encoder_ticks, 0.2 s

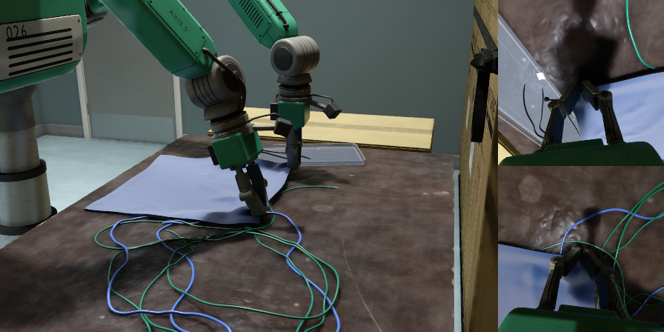R joints 117 5 30 90 -78 -33 79, 609 -146 27, 34 -3 -94, -8 -100 0, 4. L joints 114 -10 16 68 -14 -46 28, 608 107 24, 0 0 -100, 4 -100 0, 4. Torso joints 361. Base. Camera 858 -977 396, -29 90 -32, 95 30 -2
3378,2108,2395,3074,1159,1670,2945,4,3351,1932,2227,2827,1889,1520,2363,4,361,0,0,2048

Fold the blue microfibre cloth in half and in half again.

3448,2116,2393,3154,1165,1668,2973,0,3430,1937,2239,2926,1898,1539,2374,0,361,0,0,2048
